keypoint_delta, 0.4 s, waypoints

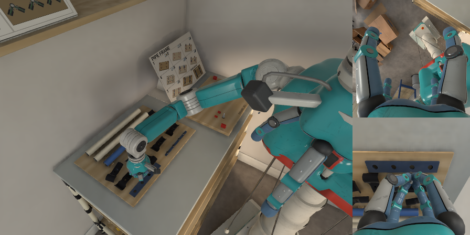R -137 746 434, 0 100 0, -98 0 -20, 1, tips 0 -8 123, 7 0 123, 0 7 124, -8 0 123. L 160 223 136, 0 100 0, -59 0 81, 126, tips 0 73 123, 73 0 123, 0 -73 123, -73 0 123. Base. Camera 1616, 0 70 72, 100 0 0

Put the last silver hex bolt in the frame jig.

R509474518497500499506501501t500505497i493500496m500492496r507500496 L501500500498500500498500500 B500500500
